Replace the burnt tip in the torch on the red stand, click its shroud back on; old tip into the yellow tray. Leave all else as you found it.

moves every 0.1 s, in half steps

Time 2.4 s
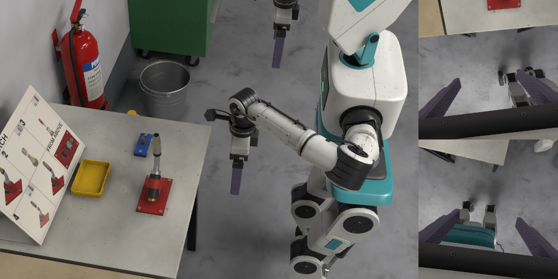C547 R559773599500600500511500599128e587720668 L528806505500600500511500599128e583737454

hold
B501500504
B504500515
B509500529
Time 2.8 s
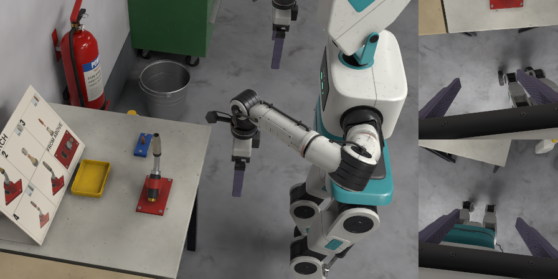C547 R558773597500600500508500600128e585720667 L529806502500600500508500600128e585737453

L499502497 B513501542
L499502497 B517501554
R499500497 L501500498 B519501562
B521501568
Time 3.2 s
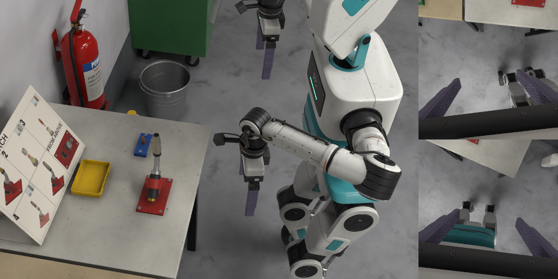C547 R546773584500600500491500600128e563720659 L535806486500600500490500600128e598737448

B521501571
R501500498 L501500498 B521501571
B520501567
B519501560
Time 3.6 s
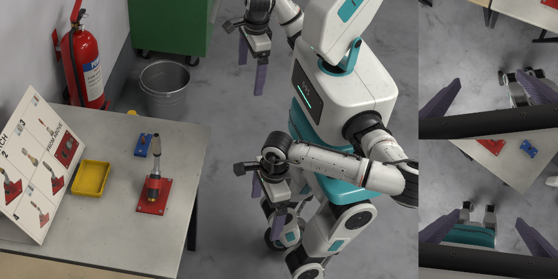C547 R537773566500600500470500595128e537719642 L547806467500600500469500595128e616737444

B516501551
L499500502 B512501540
B508501528
R501500503 B504500513
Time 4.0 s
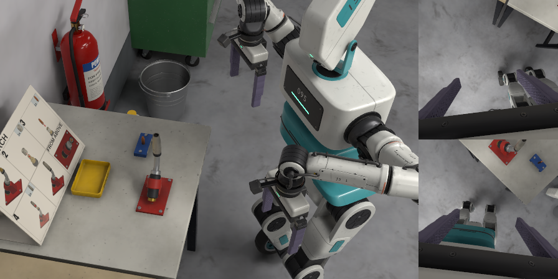C547 R533773555500600500459500591128e523719629 L554806459500600500459500591128e627737443

R499500504 L497500501
R499500504
L499498502
hold
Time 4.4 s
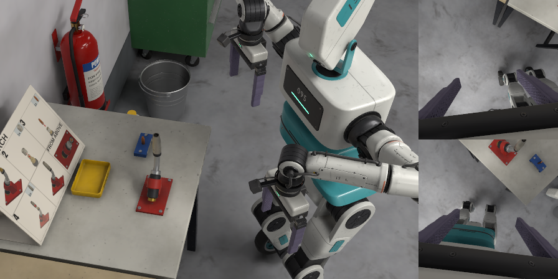C547 R533773556500600500459500591128e522720629 L554806459500600500459500591128e627737443

hold
hold
R495504503500508500496 L500500500500522500491
R491508503500520500485 L500500500500546500482
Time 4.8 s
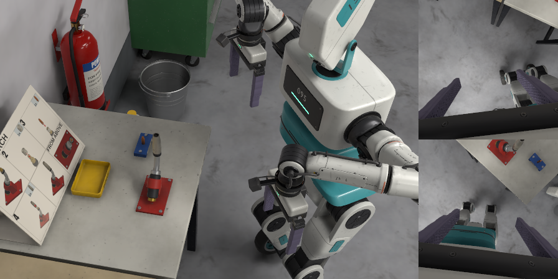C547 R532774556500600500464500593128e522720630 L554806459500600500470500596128e627737443

R483516507500538500500 L500500500500552500500
R475524511500556500468e509496519 L500500500500552500474
R468532515500576500500e514494523 L500500500500552500500
R460538519500592500482e513496525 L500500500500552500490
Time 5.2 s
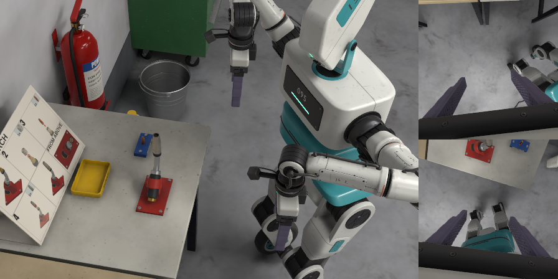C547 R526780559500600500512500599086e524719633 L554806459500600500511500599093e627739442

R458540520500600500500e514496523 L500500500500552500500
R456540520500602500482 L500500500500552500491
R455542522500602500500e496510520 L500500500500552500500
R455542522500602500483e481522519 L500500500500552500492
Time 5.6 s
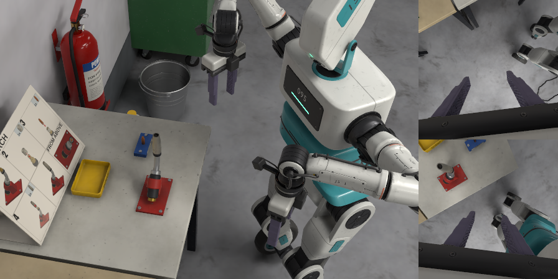C547 R516789564501600500579500561050e525720638 L554806459500600500549500587075e626741440

R456542520500602500500e482522517 L498500499498554499500
R459538518499596502489e483520514 L500500500498554499491
R465532516501582503500e488514511 L500500500500552500500
R473526512502566501497e485518508 L500500500500552500491
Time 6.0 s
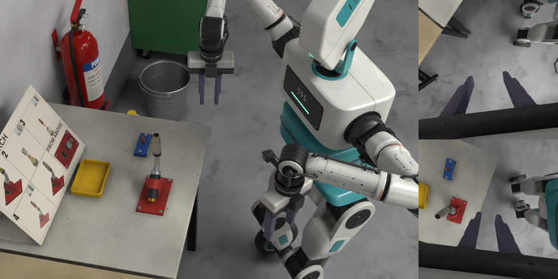C547 R508797568500600500600500497029e521724641 L554806459500600500580500560058e626743440

R481518509500544500500e487516507 L500500500500552500500
R488510505500526500500 L500500500500548500500
R495506503499512502500 L500500500500528500500
L500500500500510500500
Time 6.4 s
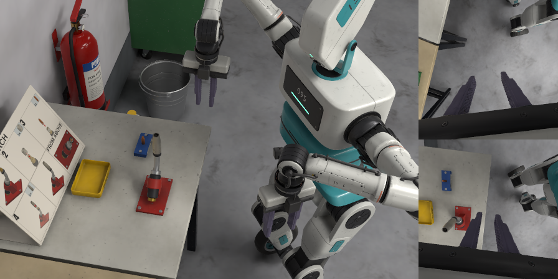C547 R506799569500600500598500479029e519726642 L554806459500600500594500535057e626744439

R500500500500500500500 L500500500
hold
hold
L501500498501498503500
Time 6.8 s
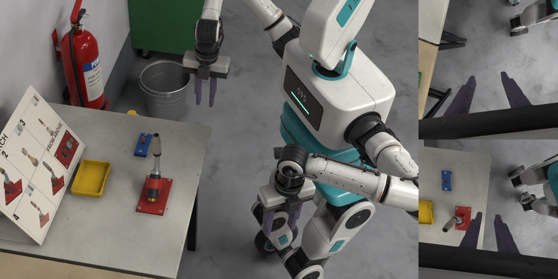C547 R505799569500600500598500479029e519726642 L554806459500600500594500534057e626744439

L501500496503498503500
L502502492505498504500
L502504488506496506500e521508498
L502504486508496509500e527508500
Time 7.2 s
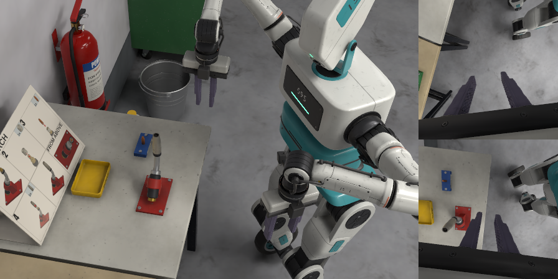C547 R505799568500600500598500479029e519726642 L554806457496600504593503537057e629746438

L502504486512496510500e535518496
L501506484515496513500e537526495
L499510483516496516500e544534495
L498512487517496518500e543538497
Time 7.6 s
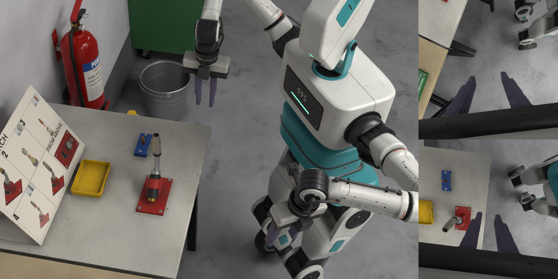C547 R506800569500600500598500479029e519726642 L554808453485598515591508540057e637752437

L492514491521498521500e543544497
L485514493521498526500e541556496
L479516500523500526500e533562496
L470518507524504529500e525572495
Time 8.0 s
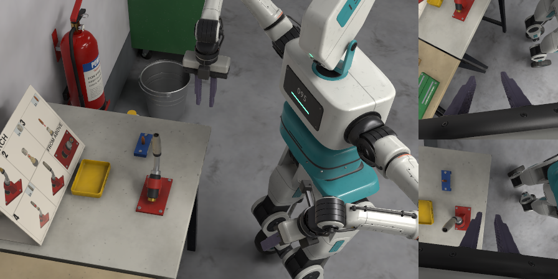C547 R506799569500600500598500479029e519726642 L550811453466589532589518543057e646764436

L461518517526506531500e518580495
Re498496499 L451516529527508534500e507582498
L443512541526510536500
L430504555526512538500
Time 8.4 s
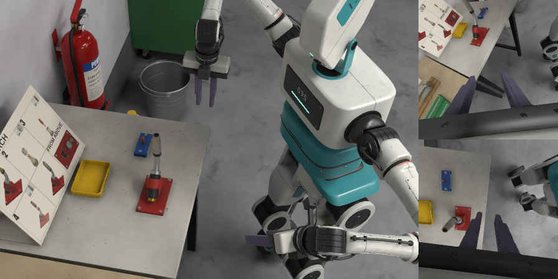C547 R506800569500600500598500479029e519726642 L539815460448568552585533542057e647782436

L428506561526512531500e465578497
L426512561527506521500e450574499
L426526561529500509500e441570502
L426536567530500499500e432558504
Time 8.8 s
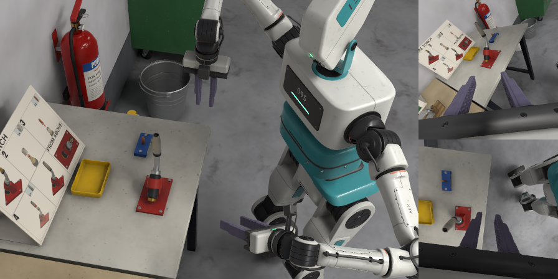C547 R506799568500600500598500479029e519726642 L522819475443549566582534545057e636799436

L429536578525502493500e425548505
L432532590521506492500e420540508
L436530597517508493500e417530511
L436522597515506492500e414518513
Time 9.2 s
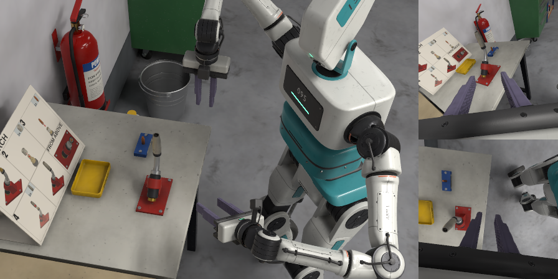C547 R505799568500600500598500479029e519726642 L507825496450540577587523545057e617809437

L429508593516502488500e414508515
L424498587515498486500e409498517
L426496581513496485500e412486518
L433496577509494486500e420480521
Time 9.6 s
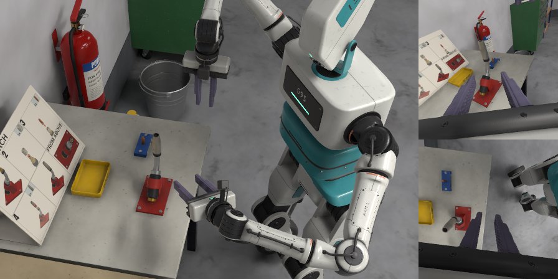C547 R505799569500600500598500479029e519726642 L491825515454537581588509546057e597809441

L442498570504494487500e428476521
L451500562502496488500e437470520
L458500554501496492500e445472520
L465500544500496494500e454474519
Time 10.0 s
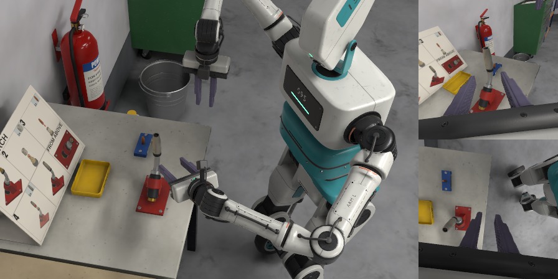C547 R505799569500600500598500479029e519726642 L480825530455539580588502548057e581803447

L472502535498496493500e464476516
L478502529e470478514
L483502520497498497500
L490502512
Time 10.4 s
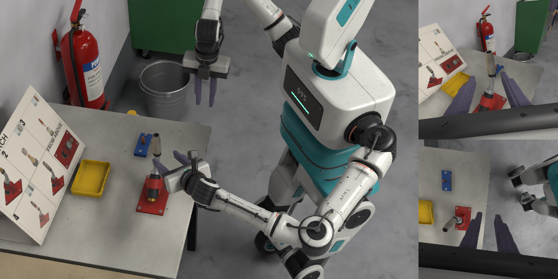C547 R505799569500600500598500479029e519726642 L476825535455542579587500549057e574798450

L496500507
hold
hold
R500500500500520500500 L498506508
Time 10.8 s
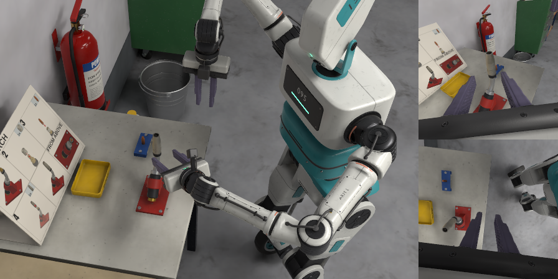C547 R506799569500600500597500477029e519726642 L475825536455542579587500549057e574798450

R500500500500542500500 L492512518500500500495
R500500500500548500500e500502500 L487520534
R500498500500548500500e491512503 L482524543500500500492
R500500500500548500500 L480526548
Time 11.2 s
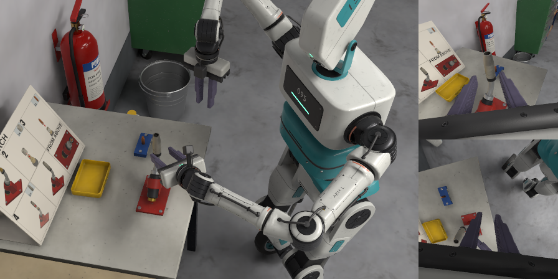C547 R505799569500600500582500443029e519726642 L472830544455542579587500549049e570800455

R500500500500548500500 L481526546500498500497
R500500500500546500500e497502501 L482522543
R500500500500546500500 L482516536
R499502502500548500500 L481512534e478496524
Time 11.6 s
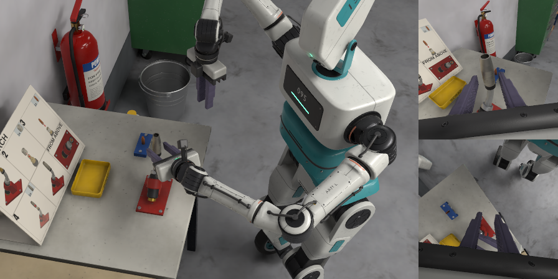C547 R505799569500600500557500418029e519726642 L468834553455542579587500550046e564802462

R500500500500548500500e507496498 L484506531500500500497e479494525
R500498500500546500500e496506501 L488500525
R500498500500546500500 L490500520
R500500500500548500500 L492500512
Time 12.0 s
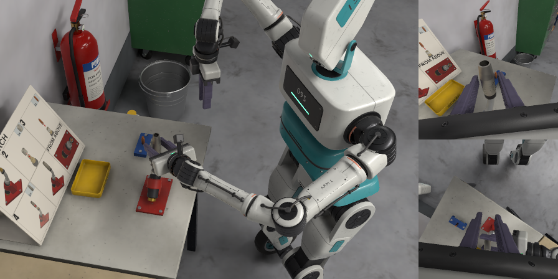C547 R505799569500600500523500403029e520726642 L465835559455542579587500550043e560802466

R501500498500544500500e498500499 L496498505
R501500498500526500500
hold
hold
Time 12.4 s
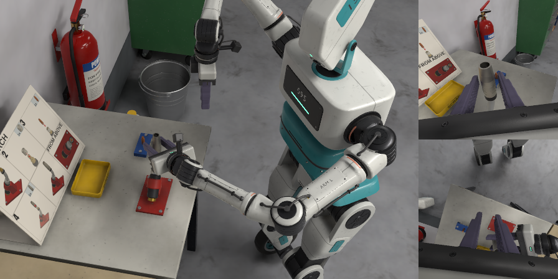C547 R505799568500600500507500400029e520726642 L465835559455542579587500550043e560801467

R502500501500500500500 L500500500500500500460
L500500500500500500460
L500500500500500500460
hold
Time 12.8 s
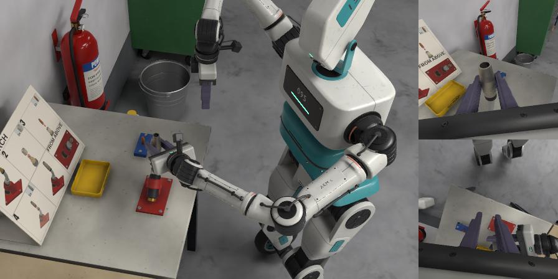C547 R506799568500600500506500400029e520726642 L465835559455542579587500550026e560801467

L500500500500500500469
hold
R498500499500504500500
R498500499500520500500 L498496499
R500500500500538500500e500500500 L498490499
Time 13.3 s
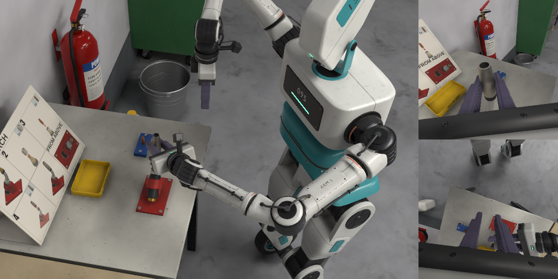C547 R505799569500600500500500400029e520725642 L465835559455542579587500550026e560801467

R502500501500546500500e496506501 L498484499
R502500501500548500500 L498478499
R502500501500548500500e501498498 L500472500
R500500500500548500500e494504500 L500476500
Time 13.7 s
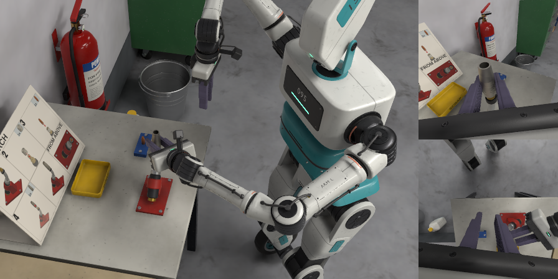C547 R506799569500600500464500407029e520725642 L465831559455542579587500550026e559799466

R498500499500548500500 L500466500
R499500502500548500500 L500448500
R502500501500546500500e498504499 L502438501
R500500500500546500500 L503438499
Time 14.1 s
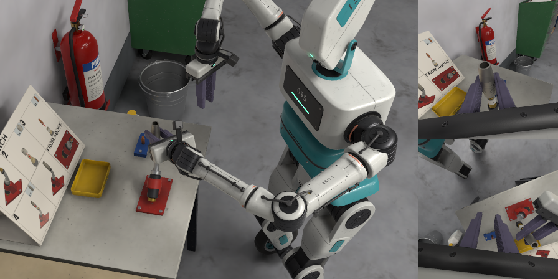C547 R506799569500600500433500426029e520726642 L465820559455542579587500550026e559793465

R498500499500548500500 L504440493
R499500497500546500500 L509444484e508464482
R489502494500530500500 L524462457
R472506489500518500500 L538484432
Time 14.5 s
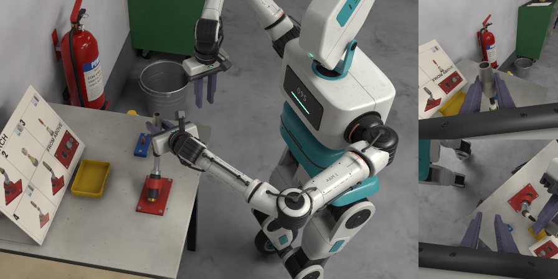C547 R504800568500600499413499451029e521724641 L468809554455542578587500550026e561786460

R449512475501518498500 L546494420
R429516467500524500500 L547496418e560506443
R415520463502528501500 L544496422e557504451
R410520461500530500500 L541496431e553504460
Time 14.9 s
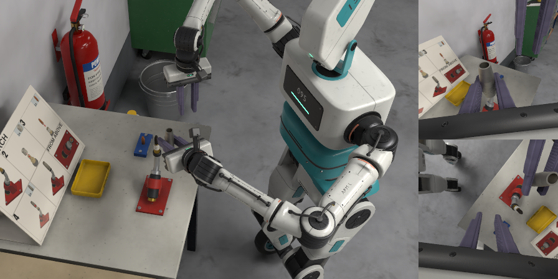C547 R490803561501600500405501467029e516726631 L478807536454542578586500550026e574787448

R413522462499532502500 L530498451
R420522466499532502500 L518500470
R435530473499528502500 L509500486
R452540480499524502500
